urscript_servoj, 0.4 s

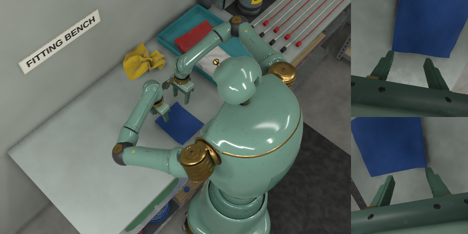R joints 100 25 -108 105 114 -79 11, 461 -58 859, -11 12 -99, 99 0 -11, 60. L joints 72 27 -73 105 112 -117 22, 462 75 857, -11 -10 -99, -99 1 11, 58. Torso joints 289. Base. Camera -160 648 2330, 34 -36 -87, -72 -69 1
servoj([1.7415, 0.4413, -1.8773, 1.8267, 1.9942, -1.3795, 0.1873]) # right
rq_move(115) # right
servoj([1.2521, 0.4757, -1.2799, 1.8386, 1.9587, -2.0412, 0.3913]) # left
rq_move(120) # left
set_torso([0.289])
set_base([0.000, 0.000, 0.0000])

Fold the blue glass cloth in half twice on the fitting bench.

servoj([1.6541, 0.4066, -1.8859, 1.7448, 1.8807, -1.3233, 0.1496]) # right
rq_move(127) # right
servoj([1.1633, 0.4351, -1.2582, 1.7480, 1.7964, -1.9737, 0.2795]) # left
